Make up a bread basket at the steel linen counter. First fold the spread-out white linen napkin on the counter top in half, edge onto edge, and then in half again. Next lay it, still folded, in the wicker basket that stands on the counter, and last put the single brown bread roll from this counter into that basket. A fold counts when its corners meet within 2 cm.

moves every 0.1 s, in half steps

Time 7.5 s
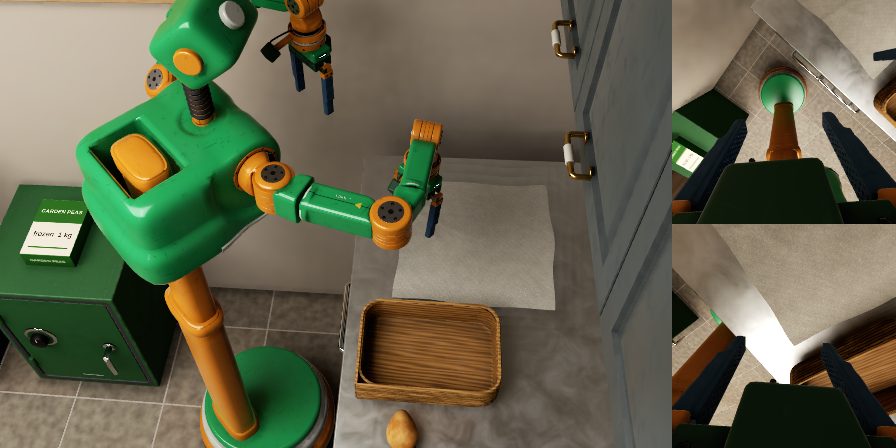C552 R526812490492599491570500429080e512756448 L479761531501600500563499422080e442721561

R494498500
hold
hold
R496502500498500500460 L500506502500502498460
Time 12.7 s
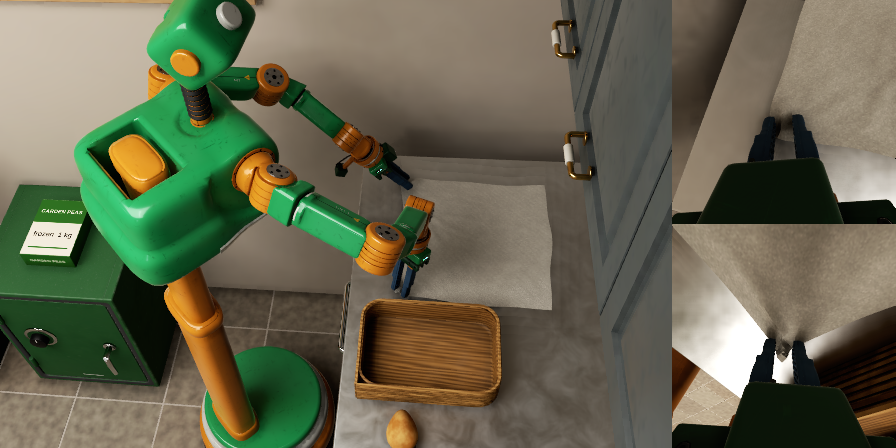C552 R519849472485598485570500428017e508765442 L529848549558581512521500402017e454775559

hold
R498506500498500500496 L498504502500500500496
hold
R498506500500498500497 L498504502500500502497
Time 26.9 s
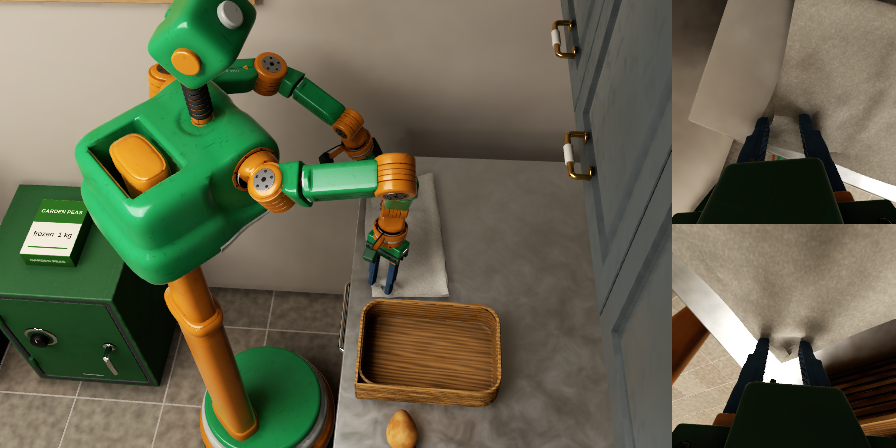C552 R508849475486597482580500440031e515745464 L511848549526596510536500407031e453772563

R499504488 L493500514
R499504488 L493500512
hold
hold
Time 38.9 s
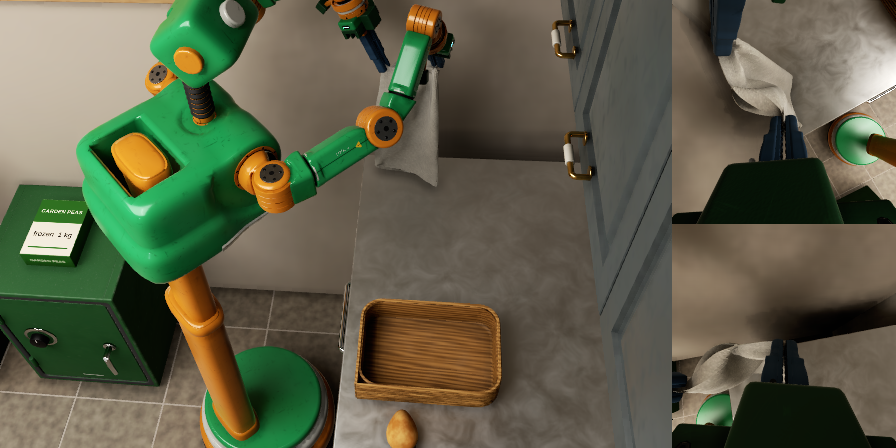C552 R544767560520585549593500462002e509748497 L516767559540590484448508415003e444733572

hold
hold
hold
hold
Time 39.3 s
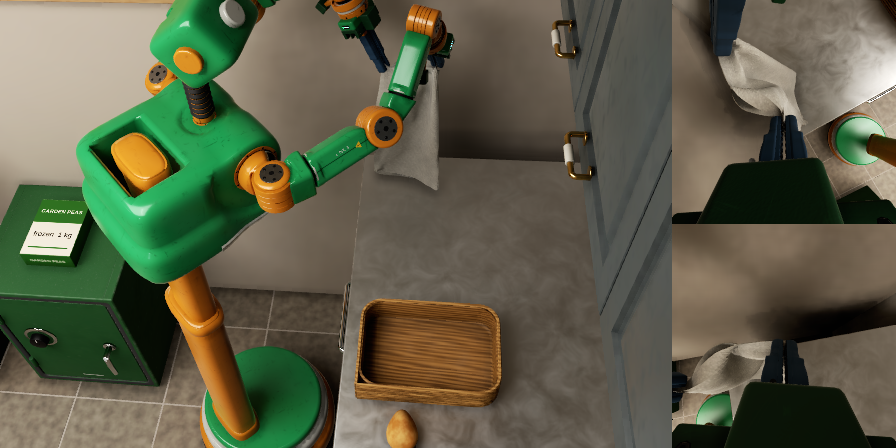C552 R544767560520584549593500462002e509748497 L516767559540590484448508415003e444733572

hold
hold
hold
hold
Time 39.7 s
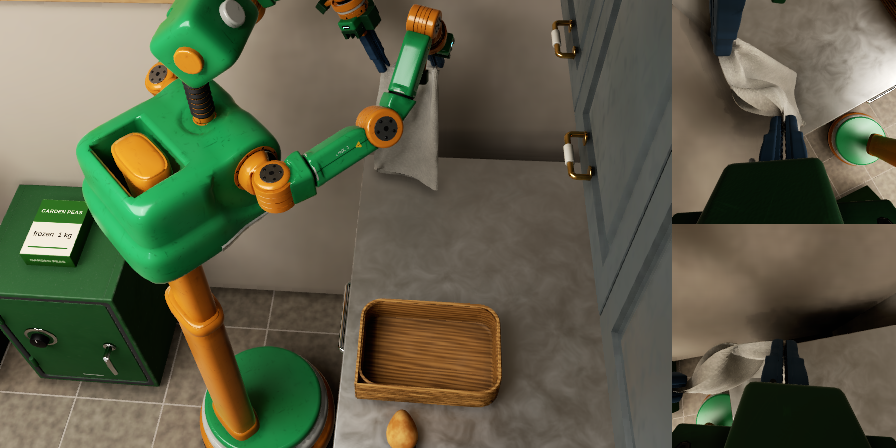C552 R544767560520585549593500462002e509748497 L516767559540590484448508415003e444733572

hold
hold
hold
hold
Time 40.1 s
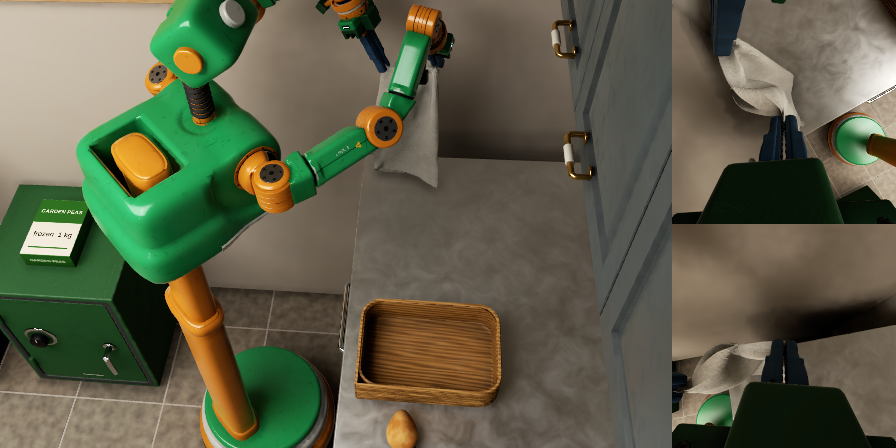C552 R544767560520585549593500462002e509748497 L516767559540590484448508415003e444733572

hold
hold
hold
hold
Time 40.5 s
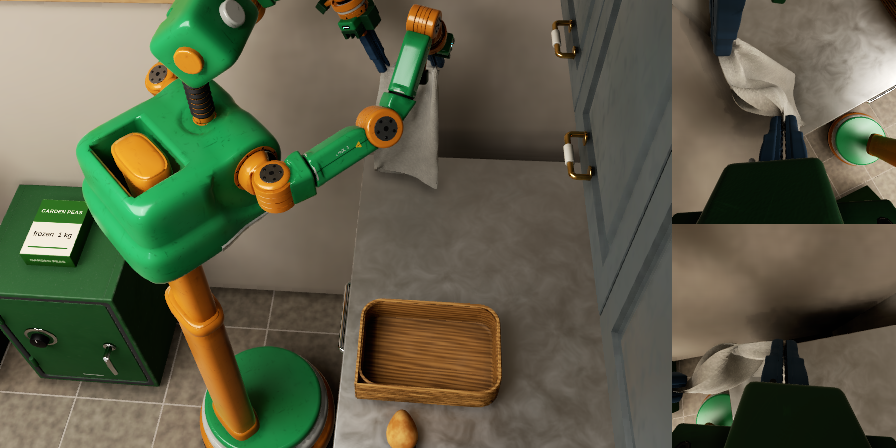C552 R544767560520585549593500462002e509748497 L516767559540590484448508415003e444733572

hold
hold
hold
hold
hold
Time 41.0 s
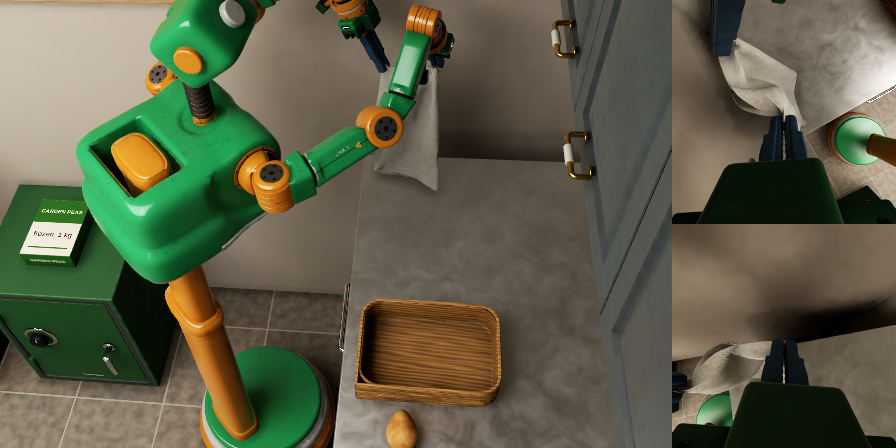C552 R544767560520585549593500462002e509748497 L516767559540590484448508415003e444733572

R496500498512498503500 L494500500
R498500498522496505500
R502500498524496505500 L494500498
R502500498524496505500
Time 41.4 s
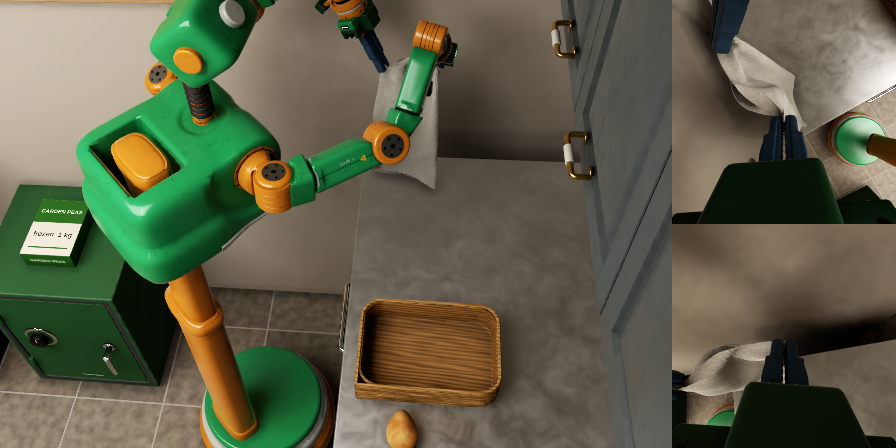C552 R545767561516577562593508465002e512754492 L515767559540590484448508415003e444733573

R500498498526496505500e511534471 L494500500
R498498498524498505500 L492500500
R496500498514498503500
R496500500
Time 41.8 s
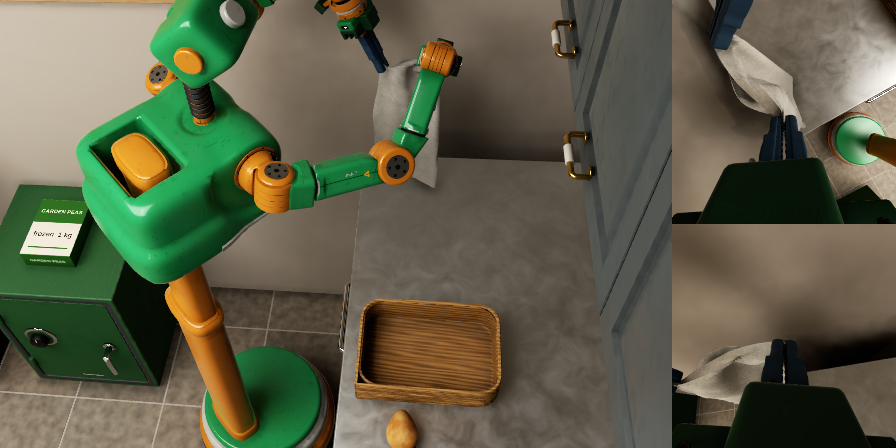C552 R545767560513568572594515469002e514761487 L515767559540590485448508415003e443732573

hold
hold
hold
hold
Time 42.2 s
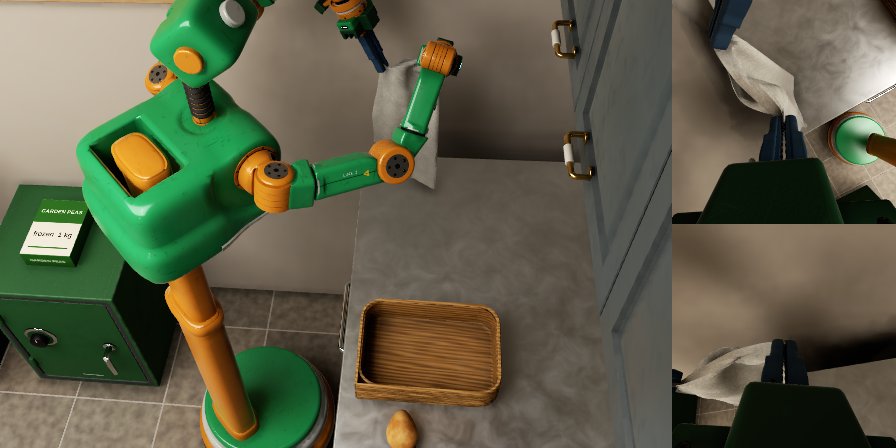C552 R545767560513568572594515469002e514761487 L515767559540590484448508415003e443732573

hold
hold
hold
hold
R496502492498500502500 L496502494498500500500
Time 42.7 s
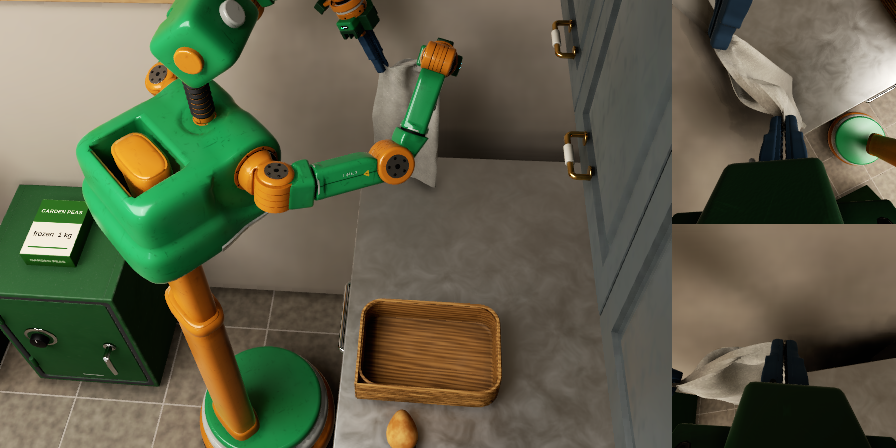C552 R545767560513568572594515469002e514761487 L515767559540590484448508415003e443732573

R498514456492500504500 L498512460490500498500e500504502
R500524418484500505500 L500522420484502493500e502508506
R501518398476498505500 L501522400486504491500e504512502
R501506394470498505500e508468460 L501520392488502491500e510508492
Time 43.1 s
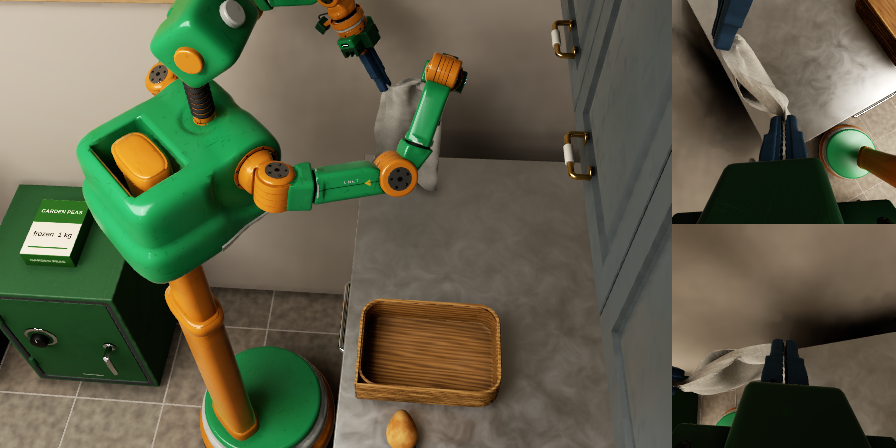C552 R546771549511574566593515467002e516762479 L516770548543588478448504415003e443733574

R499502394468500506500e506454454 L499518392490502492500e515504483
R497506396466500506500e502456452 L497518396490502492500e517504479
R495522404468500504500e498470452 L496528406490502492500e519508479
R496540414472500505500e496484450 L494540414488502489500e519512481
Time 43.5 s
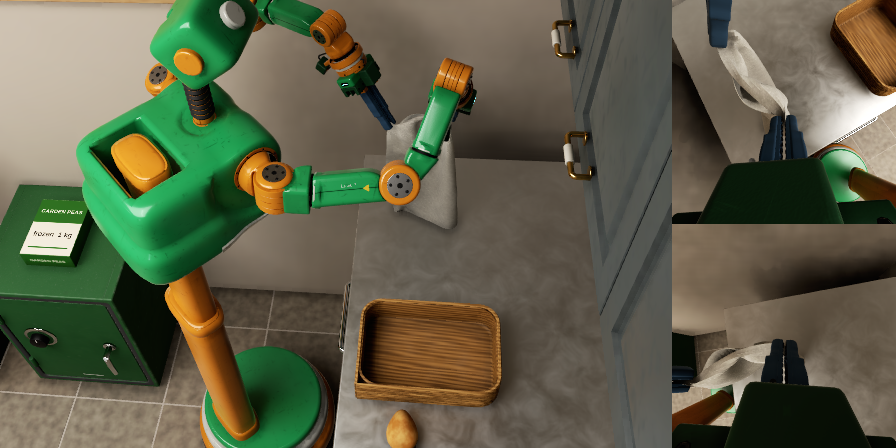C552 R547773523508589545593510464002e516754468 L517776522549583472448502415003e447734569

R495558428476500505500e494494448 L493552426488502491500
R495568438480500505500e492506452 L495560438488502493500
R495574442480500505500 L495566444488502493500
R497572446482500503500 L495566444488504493500
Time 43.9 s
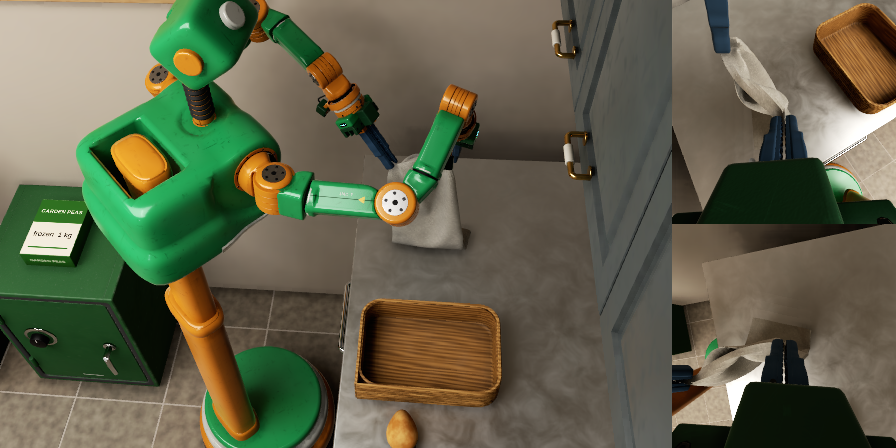C552 R547788508505595530593507463002e515756456 L517789507553577465447499415003e451738566

R496572450482500503500 L494566448488504495500
R494574456484500503500 L492570454488502495500
R495578474490500502500 L491576472
R496578492 L492576492500500500500
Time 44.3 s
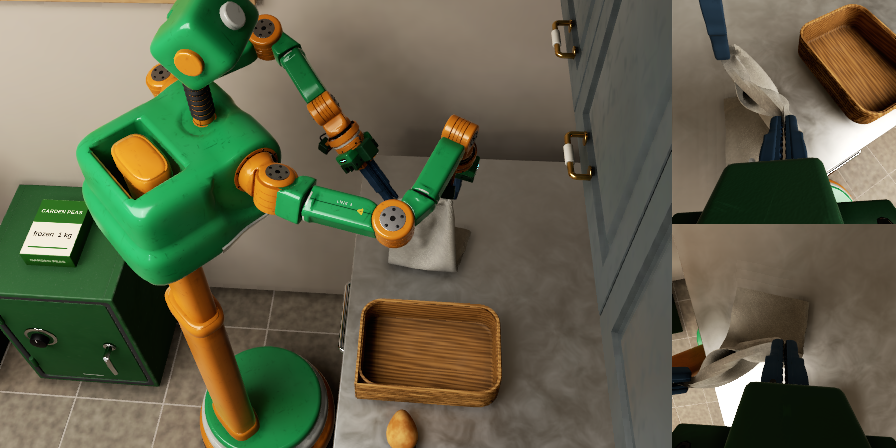C552 R547805499502598520593505463002e513761451 L517805498555573459445494417003e455748563

R496548500 L494548502502500502500
L494516502
L494502500
hold
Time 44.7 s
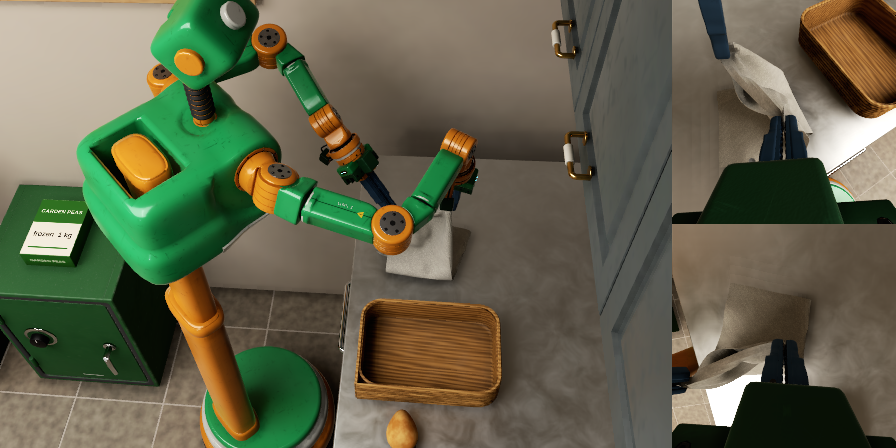C552 R547811499503598520593505463002e512763449 L517811498554574460445495416003e456752562

hold
hold
R498498502 L498500502
R500498504 L500500502
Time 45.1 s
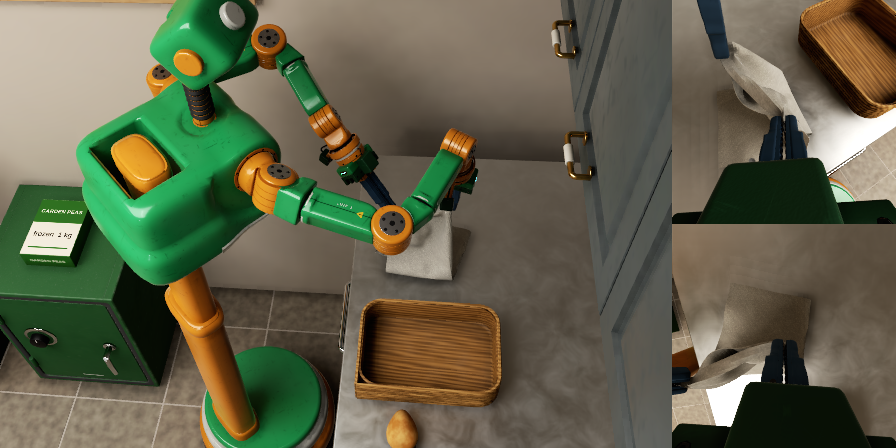C552 R547811499503598520593505463002e512763450 L517811498554574460445495416003e456752562

L498498502
hold
hold
hold
hold
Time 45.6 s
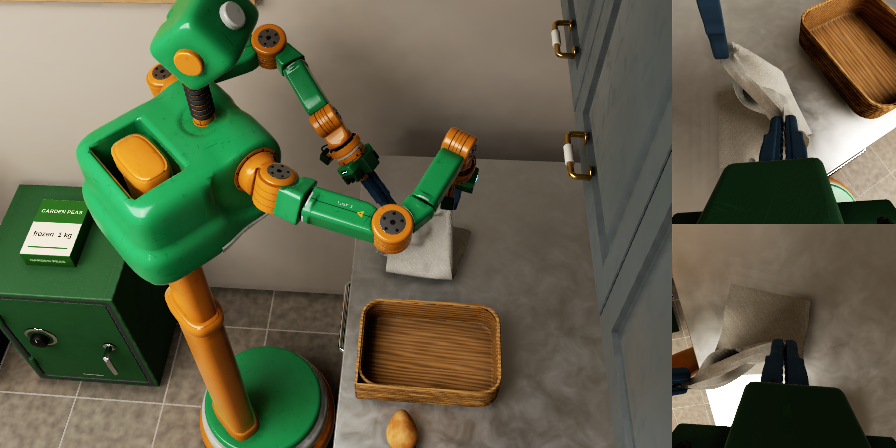C552 R547811499503598520593505463002e512763450 L517811498554574460445495416003e456752562

R499460516 L499462518506498502500
R500422532504500498500 L502424536512498507500
R500408538 L502410542516498509500
R500410538504498498500 L502408540514498507500
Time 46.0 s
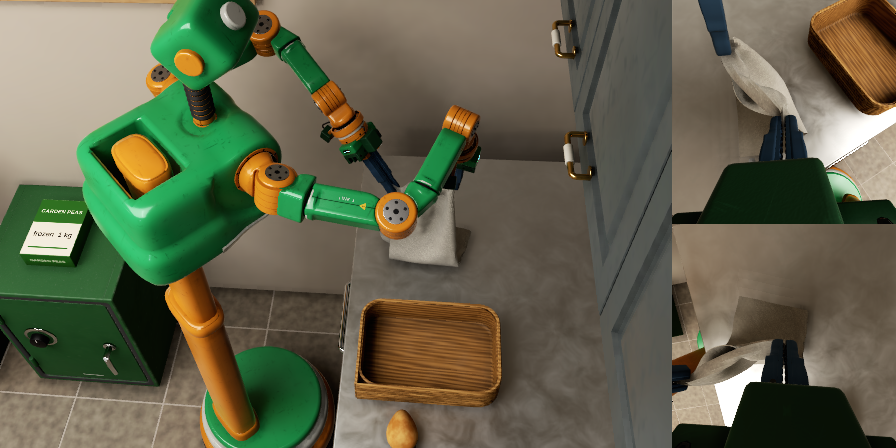C552 R548798505503598521593505463002e515759456 L518798504551579466447499415003e454742563

R502414542506498498500 L500412542514496507500
R502418550508496498500e506448552 L500418544512494509500e488458489
R499424560510492494500e500448552 L500426550510490508500
R497430570512488491500e495456556 L499430556508486508500
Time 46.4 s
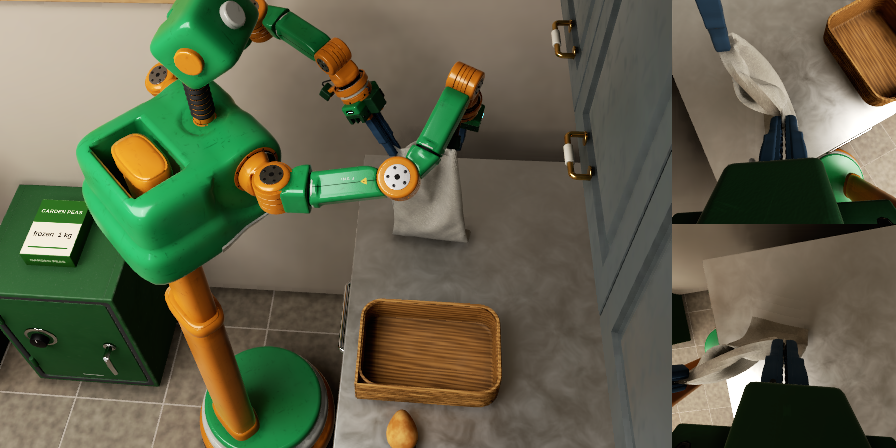C552 R549780516503596527594506466002e516748468 L519780514547585476451503413003e451733561

R496438576515486489500e491462556 L499438562506484508500
R496446582515486487500 L497446564506482508500
R494462586517484485500 L497462566506480508500
R494478586519484483500 L497480566504480506500
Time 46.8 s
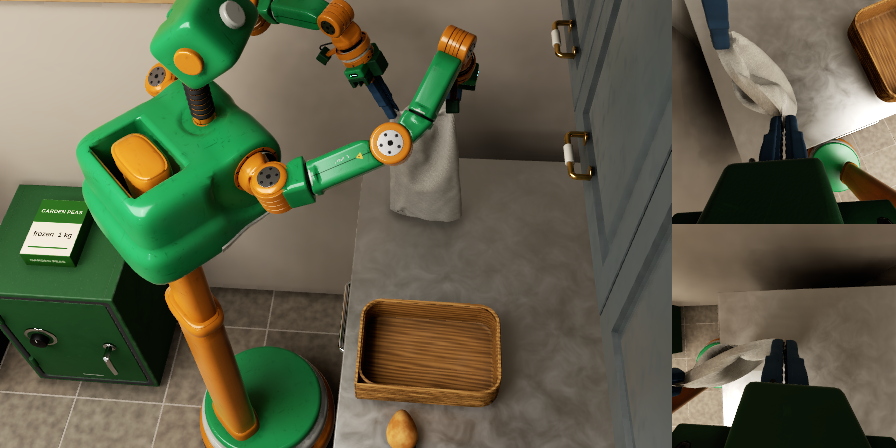C552 R548768533508593537597500478002e513741480 L519768528544588484462503408003e449729560

R494488590521484481500 L497490568504480506500
R492494592521484481500 L497494572504478506500
R492496592521482481500 L497498572502478506500
R490498586521484481500 L495500566502480506500
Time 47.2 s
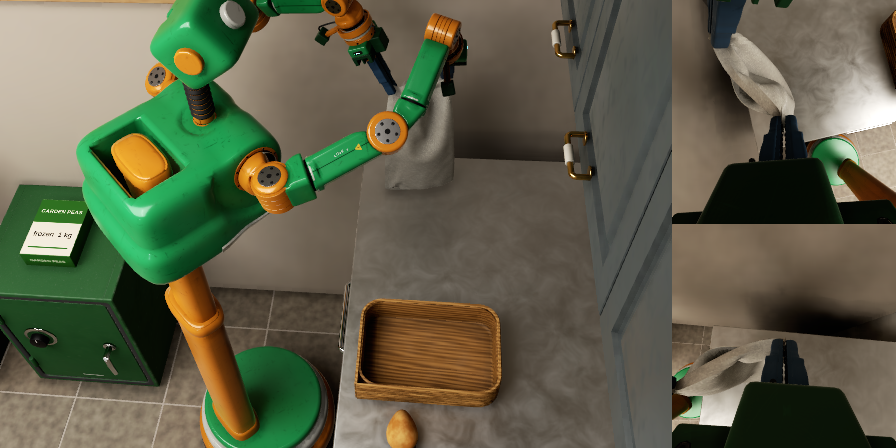C552 R547767553514585551599490490002e512742488 L519767543541591492476502403003e448729563

R493498554515490489500 L494498542
R495498518 L495498514502496500500
hold
hold
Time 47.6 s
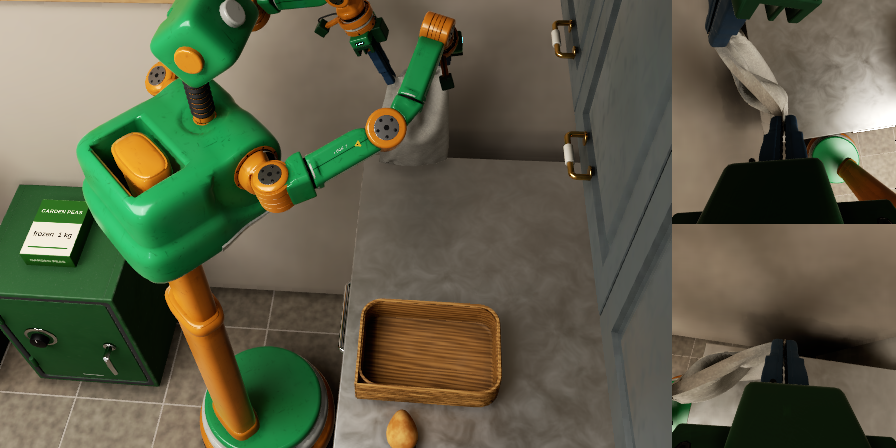C552 R547766560516581556599485493002e511744490 L519766549540591495481503402003e447729563

R494500498500500498500
hold
L494502502
hold
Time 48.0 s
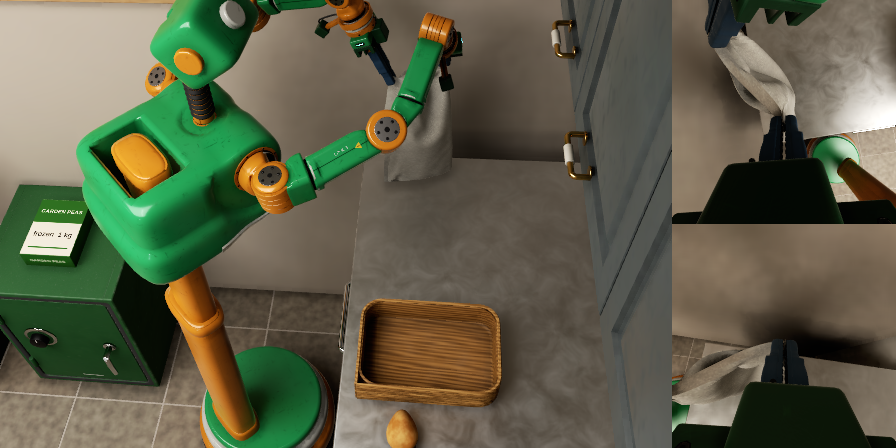C552 R547767560516581557599485493002e512744490 L519767548540591495481503402003e447729563

hold
hold
hold
hold
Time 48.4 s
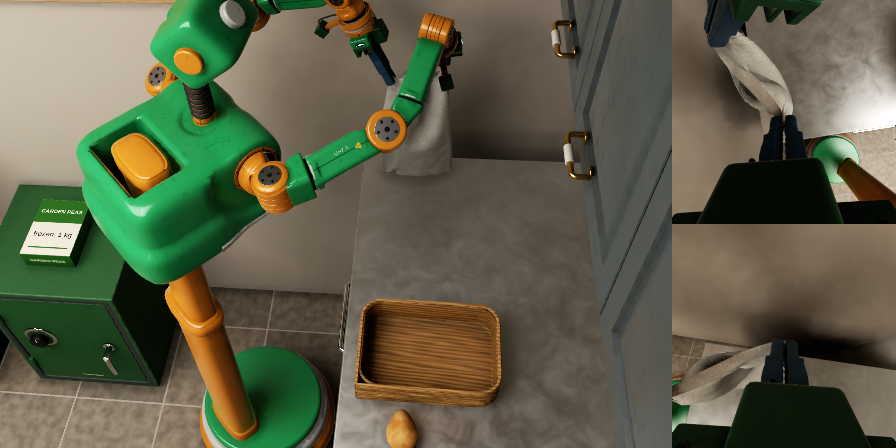C552 R547766560516581557599485493002e512744490 L519767548540591495481503402003e447729563

hold
hold
hold
hold
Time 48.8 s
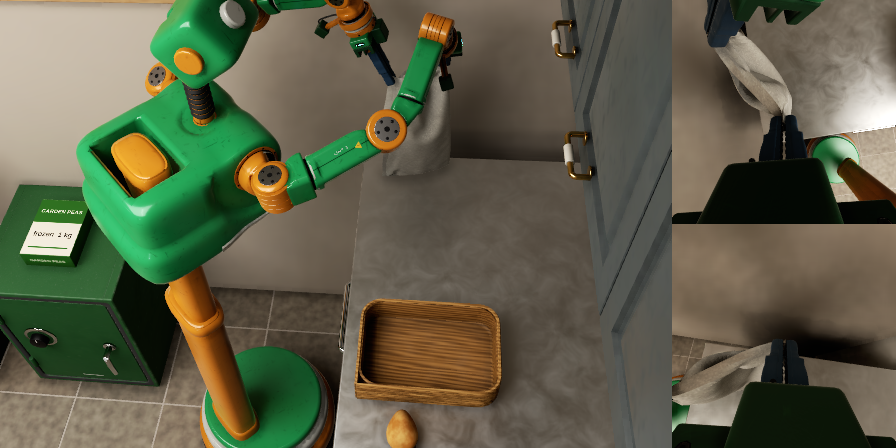C552 R547767560516581557599485493002e512744490 L519767548540591495481503402003e447729563

hold
hold
hold
hold
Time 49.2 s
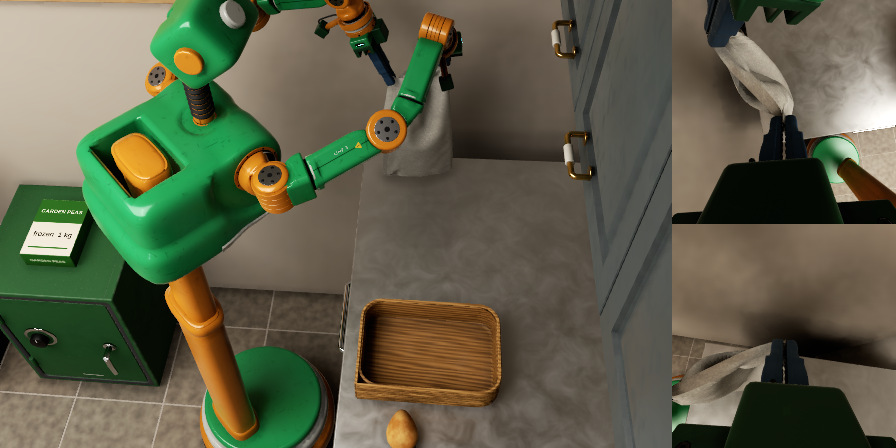C552 R547767560516581557599485493002e512744490 L519767548540591495481503402003e447729563

hold
hold
hold
hold
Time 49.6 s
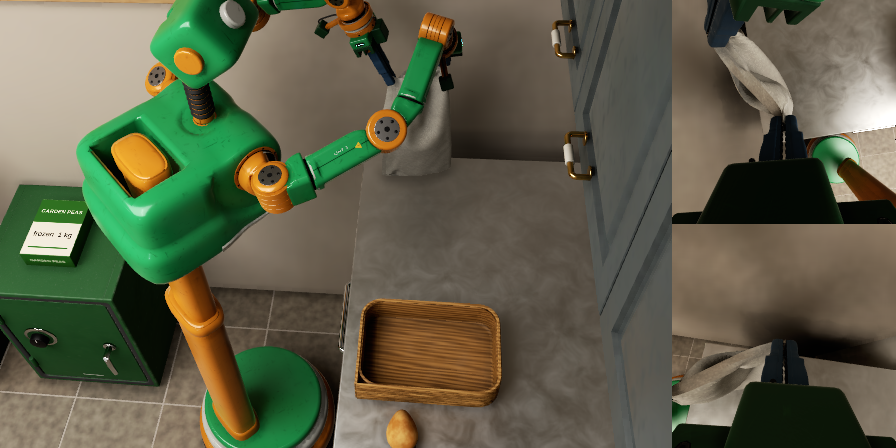C552 R547767560516581557599485493002e512744490 L519767548540591495481503402003e447729563

hold
hold
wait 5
R499522470495504512500 L495522480502506500500
R503544440489510524500 L498546458502514500500
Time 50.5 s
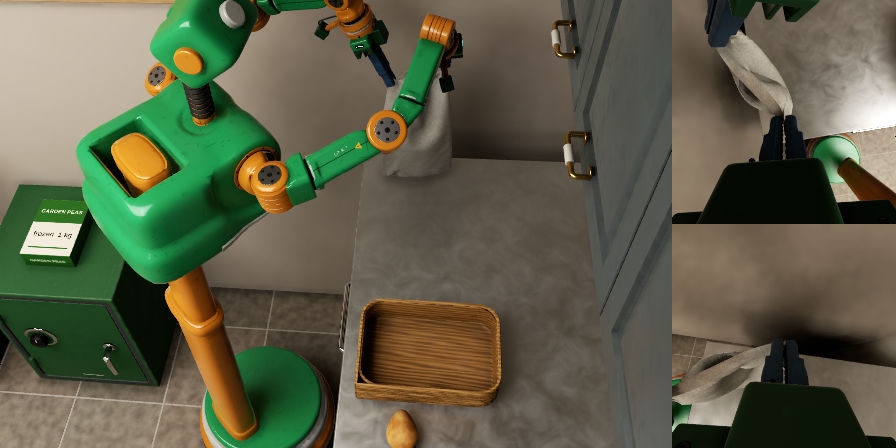C552 R547768558514582555599488492002e512745488 L519769547540591495479504402003e448729564

R505552426485512523500 L501554444498518500500e510518500
R504554424483510519500 L499552442494516498500
R499554426481510513500 L499550442492514494500
R499552426482510509500 L497550440490514490500
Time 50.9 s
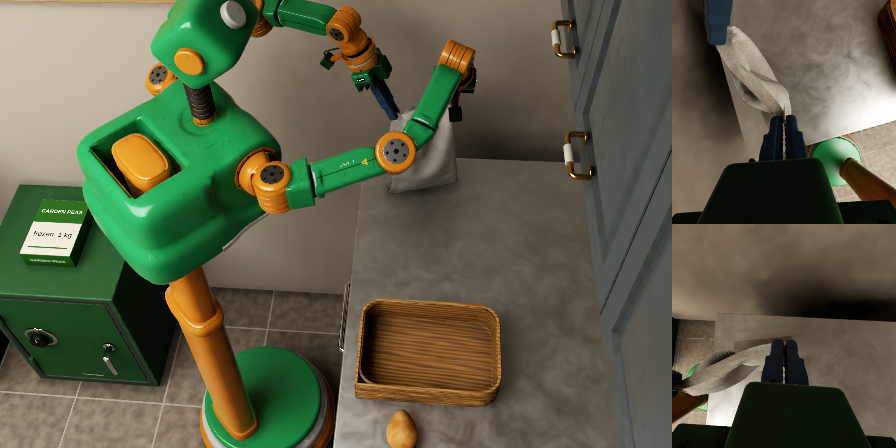C552 R549780541506589545599501484002e515750480 L520781534541590488468502405003e450733564

R497552426482510507500 L497550440488512489500
R500552424480510507500 L497550438488512489500
R502554422480510509500 L499550436488514489500
R502554424482510509500 L499550436488514489500
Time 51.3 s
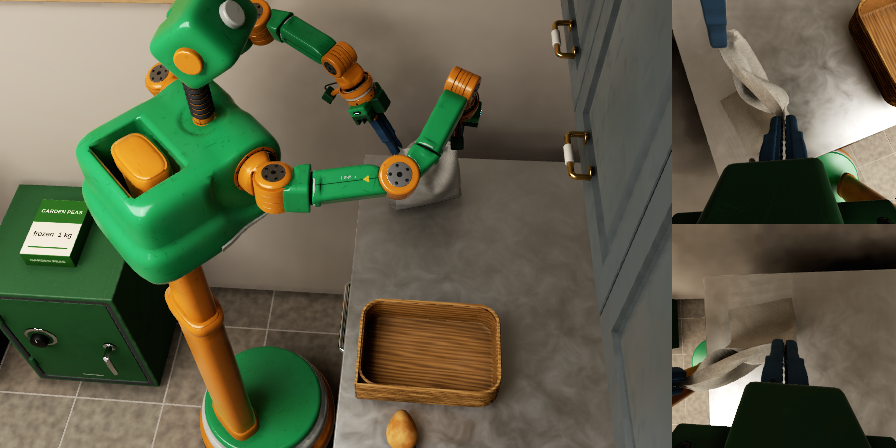C552 R551792525504595532597504476002e517755471 L521792520547585477459498409003e452740565

R501554432482510507500 L499552442490512490500
R501558442482510505500 L498558452490510492500e513532489
R498568464 L497568472494506494500
R497570488 L496570492
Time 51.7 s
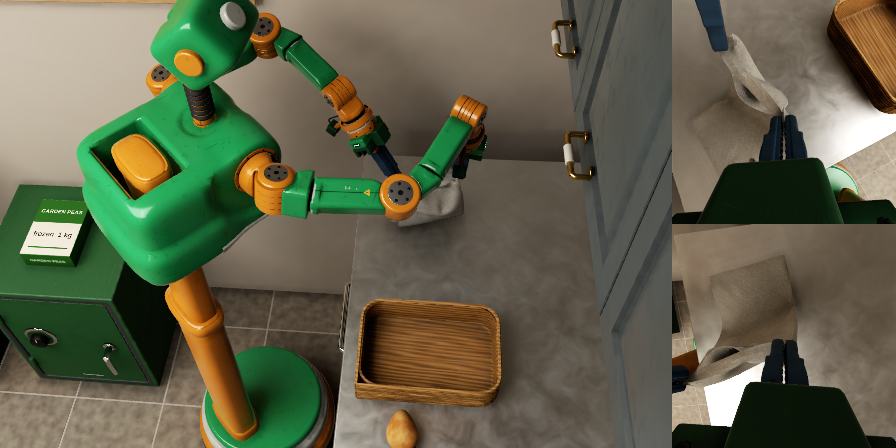C552 R552805513502598522595505470002e516761465 L522805510550581469452496412003e455747563

R496544500 L494544500500502500500
L496514502
hold
hold
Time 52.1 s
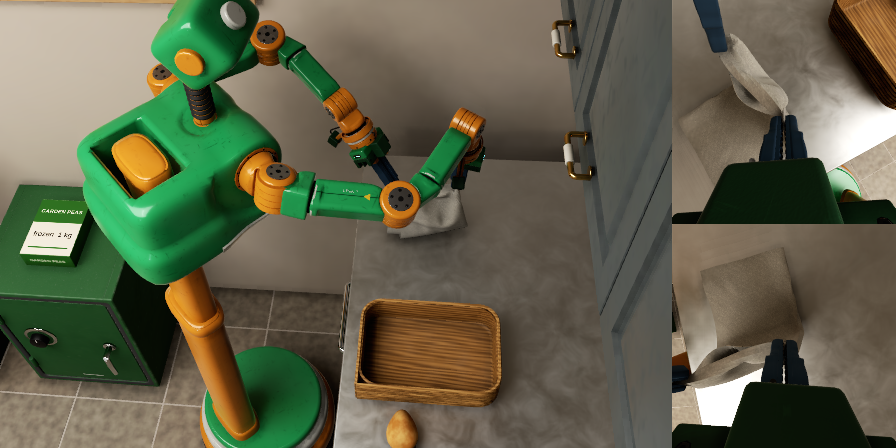C552 R552811513502598521595505470002e516763464 L522811510549581469452496413003e455750562

hold
R496500500
L496500502
R499506520506502500500 L497506522504500502500
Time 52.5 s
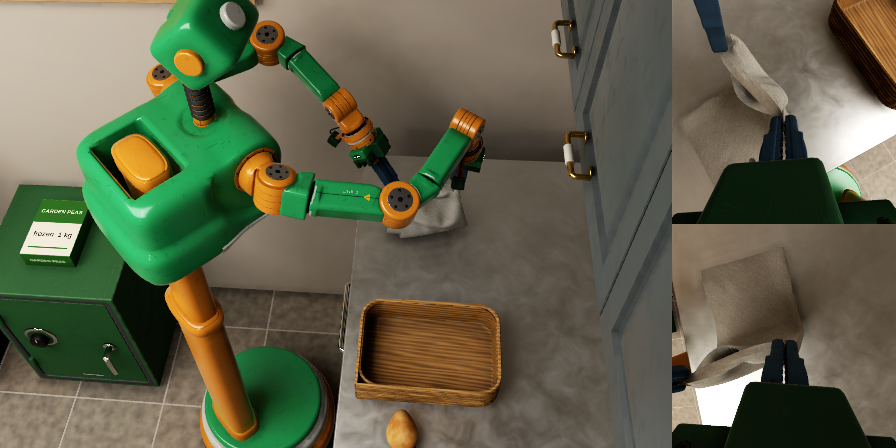C552 R552811513502598521595505470002e516763464 L522811510550581469452496413003e455750562

R501518554518504499500 L503518556514500509500
R504530576524506495500 L506532578519502513500
R504538580522506495500 L504540580521502513500
R501544572518506495500e499520532 L501546572518500511500
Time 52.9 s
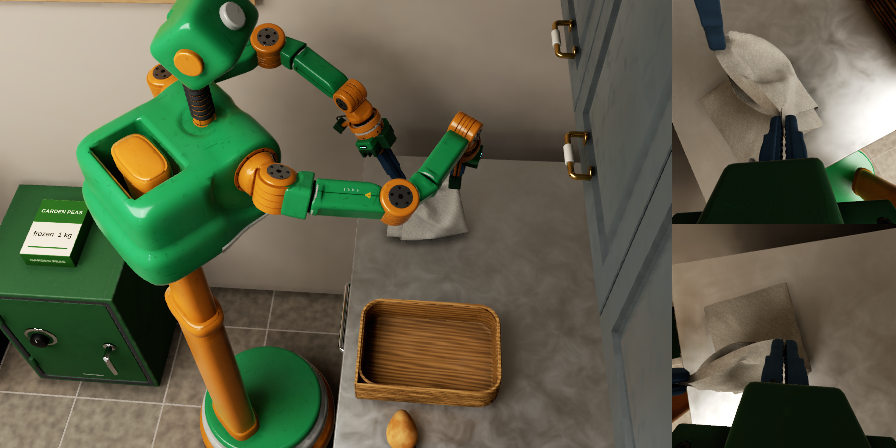C552 R553816525504594533594508468002e515768469 L523816522543587477451501413003e455753564

R497552562 L497552562510500508500
R495556556506502494500 L495556558506500506500
R495560558 L493560558506500504500
R496546544502500496500 L494546546
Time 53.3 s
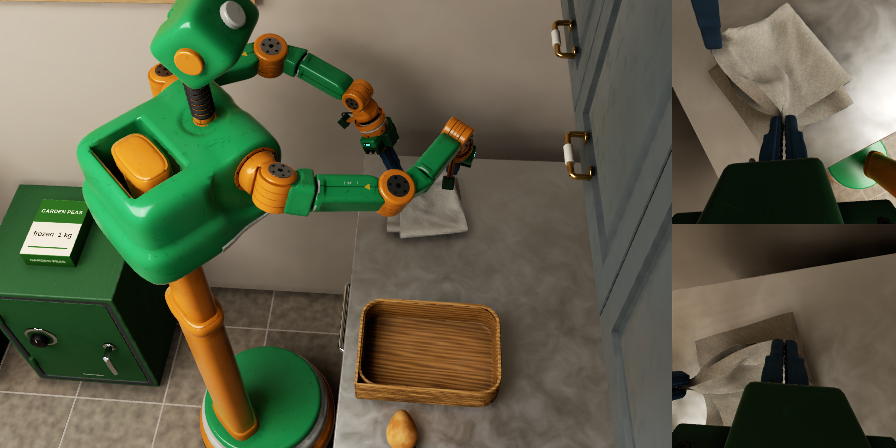C552 R553830540506592540594508467002e513772480 L523830538537591483450504413003e454761565

R495520520 L495520522
R496504502
hold
hold
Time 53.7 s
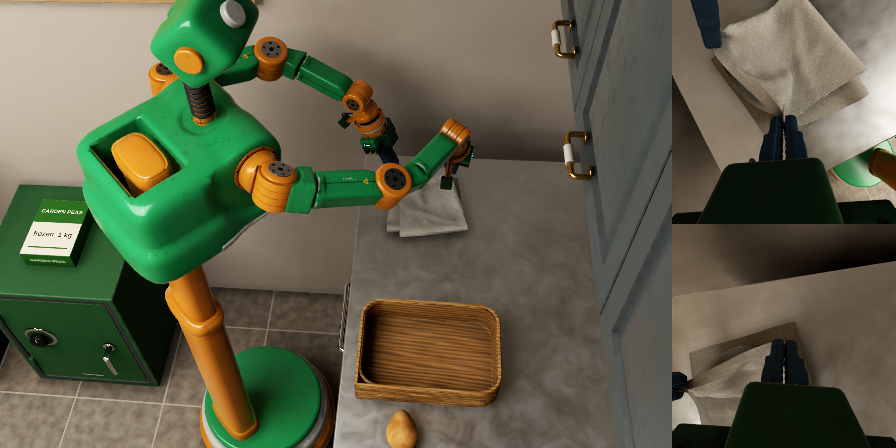C552 R553833543507591540594507467002e512773482 L523833541537591484450505413003e454763565

hold
hold
R492498502 L496498502
hold
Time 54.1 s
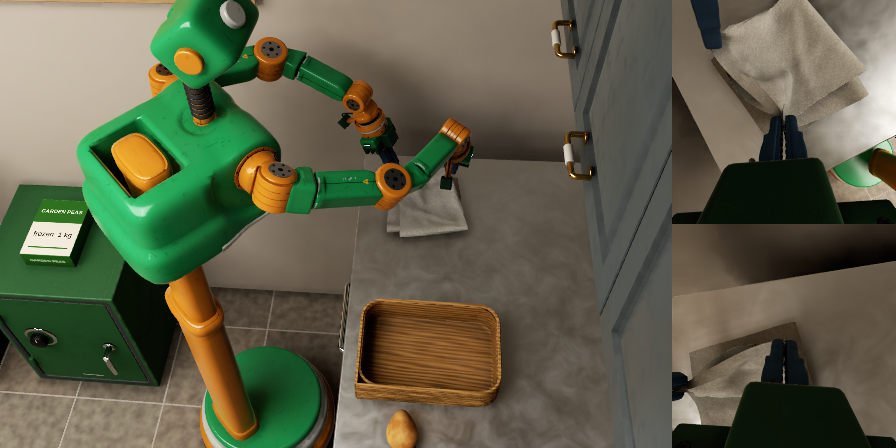C552 R553833543507591540594507467002e512773482 L523833541537591483450504413003e454763565

hold
hold
R494498498
R494502500502502498500 L496502502
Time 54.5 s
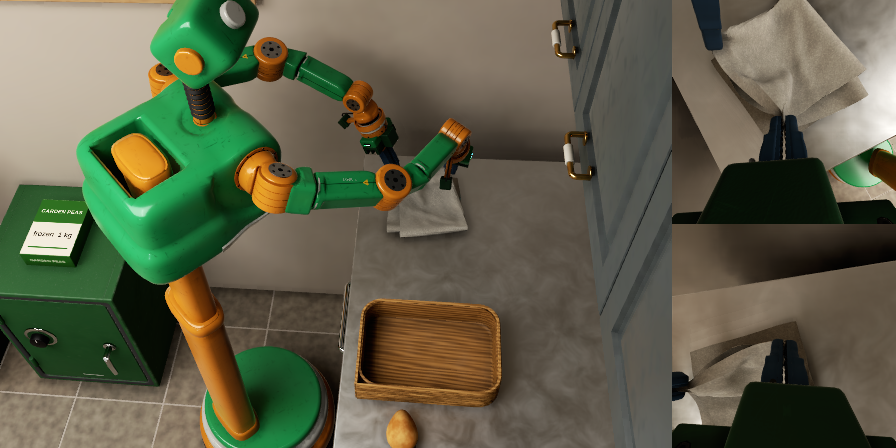C552 R553833543507591540594507467002e512773482 L523833541537591484450505413003e454763565

R496520506506504492500 L494518508496502498500
R497540512509504488500 L491536514494502496500
R495548516511506486500 L493544518494504496500
R495546516513506487500 L493544516494504496500
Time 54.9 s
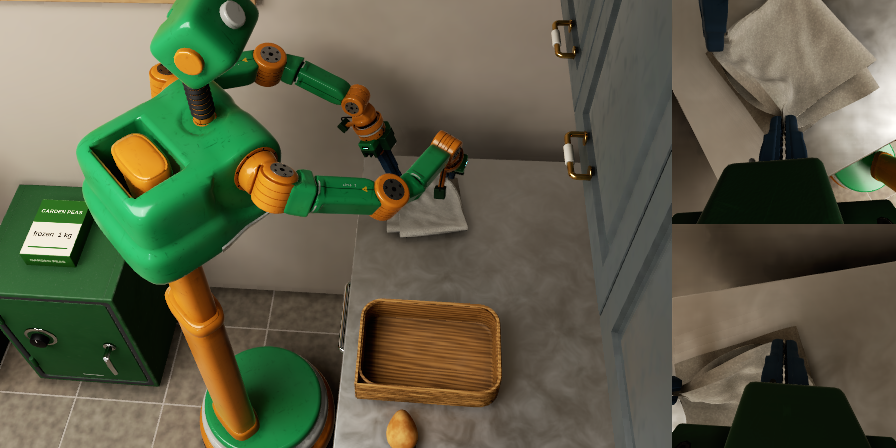C552 R552841546515588545593502464002e511779480 L523840543538590479448502414003e452769566

R496538508508504490500 L494540508496502498500
R496528502 L494532502
R496514498 L496516500
hold
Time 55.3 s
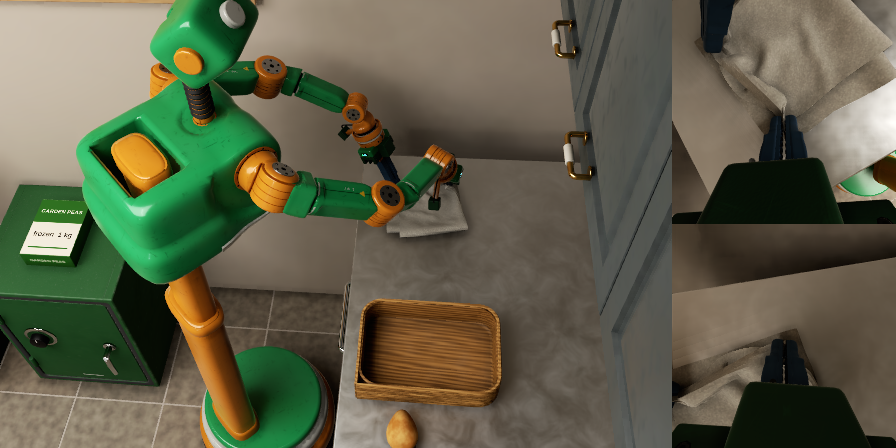C552 R552847547519585548593500463002e509783480 L523847544539589477448501415003e452774564

hold
R496498502
hold
L494498500
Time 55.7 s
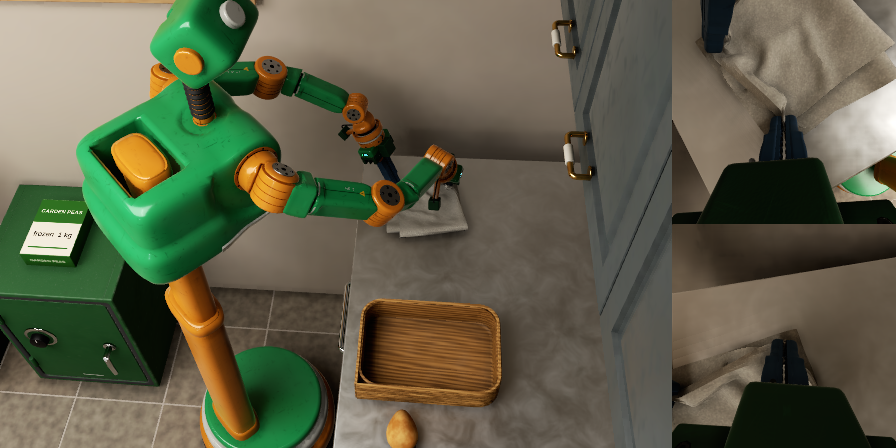C552 R552847547519586548593500463002e509782480 L523847545539589478448501415003e452774564

hold
hold
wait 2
R496498498 L494498498
hold
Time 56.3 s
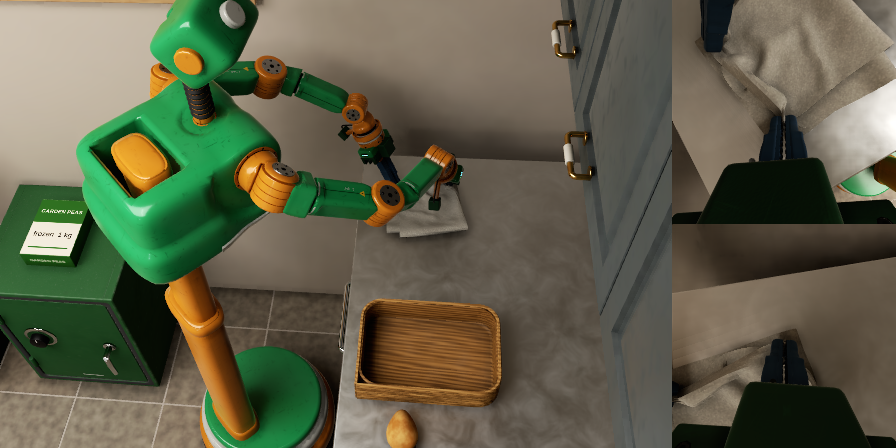C552 R553847547519586548593500463002e509782480 L523847544539589478448501415003e452774564

hold
L494498500
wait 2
R502498498500500498538 L494498500500500500527
R508498494
R510498492500500500500
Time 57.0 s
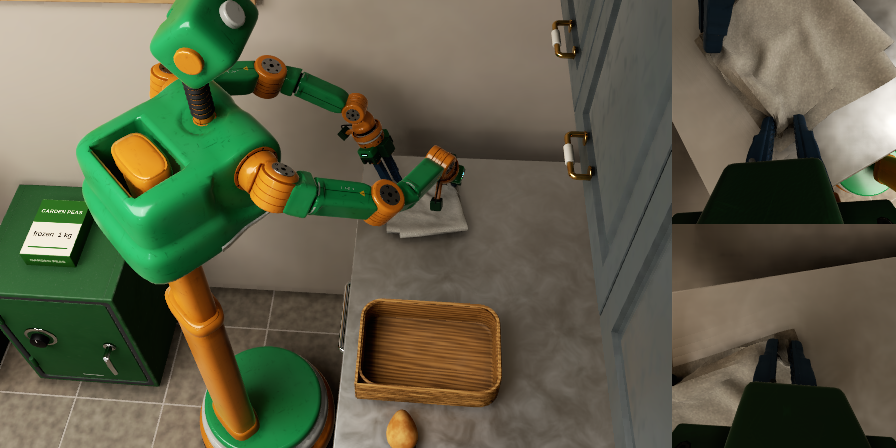C552 R554847546520585548593499463023e509782480 L522847544539589478448501415029e452774564

R510498492
R508498494
R508498494
hold
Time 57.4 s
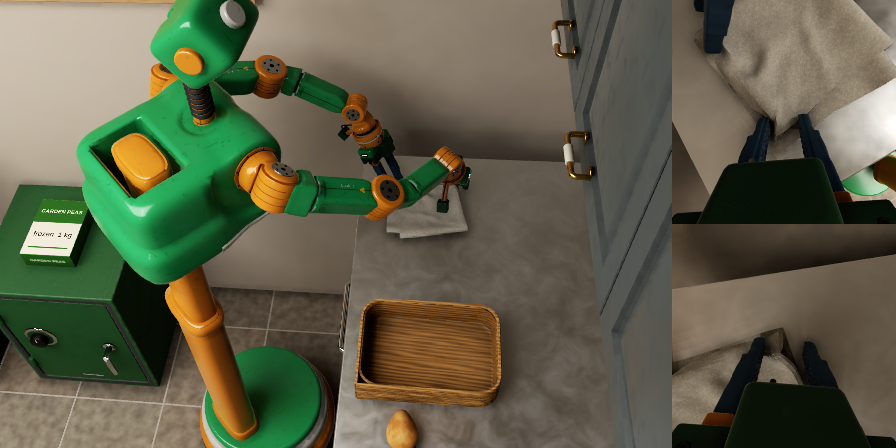C552 R557847545519586548593500463040e509781483 L522847544539589478448501415030e452774564

hold
hold
hold
hold
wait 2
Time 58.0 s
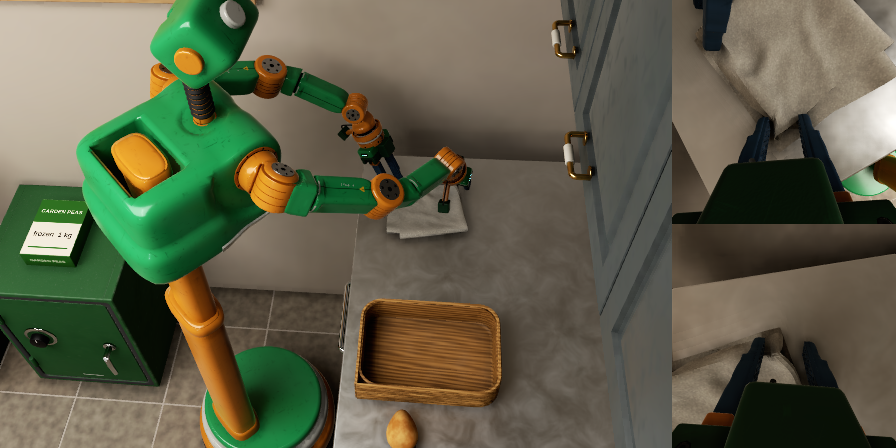C552 R557847545519586548593500463040e509781483 L522847544539589478448501415030e452774564

R492460500 L494466500
R488430499498498500500 L490434504e496450536
R480440497490492498500 L469432517502500502500e488440549
R474462501482484497500 L446444532504500508500
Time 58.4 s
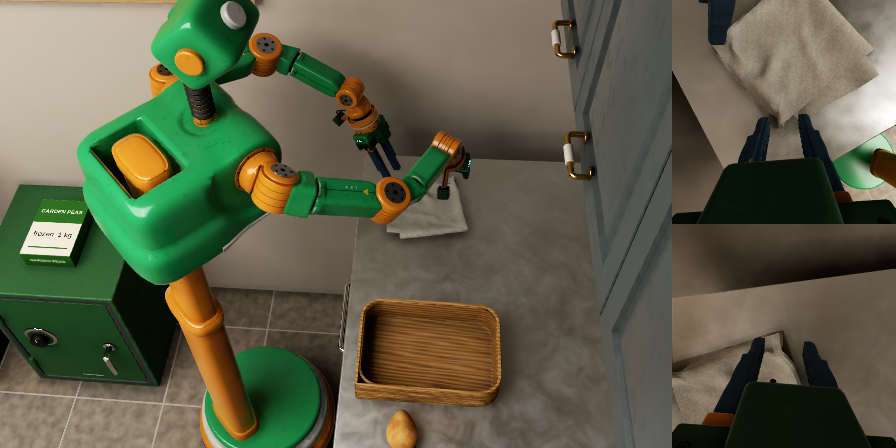C552 R555836545519588544594497467040e511778478 L519835547538590479448502415030e450765572

R468478502476480499500 L430454543504500510500
R466486502472478497500 L422462550505502512500
R466490500472476497500 L417466552505502514500
R466490498472476497500 L418466550505500514500
